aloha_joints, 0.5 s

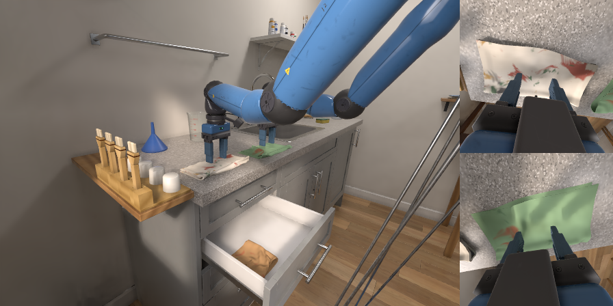R joints 5 27 75 0 -102 -2, 595 -260 950, 0 0 -100, -5 -100 0, 58. L joints -18 34 64 0 -98 19, 607 48 949, 0 0 -100, 2 -100 0, 58. Torso joints 784. Base. Camera 78 554 1199, 64 -70 -31, -73 -68 1
[-0.308, 0.590, 1.116, 0.001, -1.703, 0.330, 0.62, 0.085, 0.475, 1.311, -0.002, -1.786, -0.035, 0.61, 0.784, 0.000, 0.000, 0.000]

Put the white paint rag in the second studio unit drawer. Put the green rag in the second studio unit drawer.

[-0.310, 0.586, 1.077, 0.001, -1.660, 0.333, 0.62, 0.081, 0.466, 1.272, -0.002, -1.738, -0.031, 0.61, 0.784, 0.000, 0.000, 0.000]
